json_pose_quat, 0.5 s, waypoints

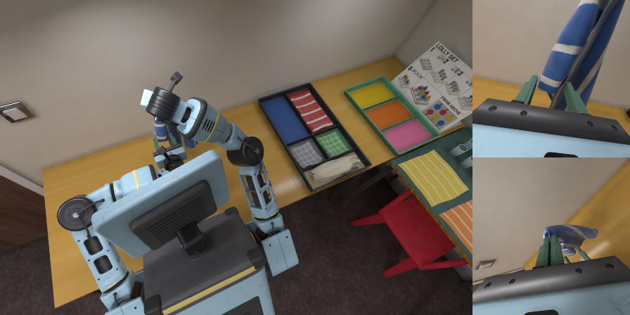R 598 -53 1295, 70 0 -72, -41 -82 -40, 3. L 580 -16 1111, 98 3 -20, 3 -100 0, 53. Base. Camera 9 -39 1943, 41 -22 -89, -41 -91 4
{"right": {"position": [0.598, -0.053, 1.295], "rotation": [0.114, -0.884, 0.278, -0.358], "gripper": 0.003}, "left": {"position": [0.580, -0.016, 1.111], "rotation": [0.011, -0.775, -0.013, -0.632], "gripper": 0.053}, "base": [0.000, 0.000, 0.000]}

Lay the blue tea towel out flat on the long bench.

{"right": {"gripper": 0.002}, "left": {"position": [0.578, -0.012, 1.110], "rotation": [0.012, -0.778, -0.012, -0.628], "gripper": 0.034}}
